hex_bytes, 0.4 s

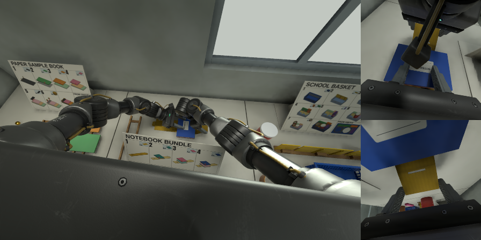R 144 768 376, 61 79 -8, 12 0 99, 79. L 16 782 395, 82 56 -11, -13 0 -99, 50. Base. Head 9 62. Camera 822, 0 88 47, 100 0 0

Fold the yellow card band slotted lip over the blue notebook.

8068087E57F987A7FD4DF8008008008008008008BA800800800800800
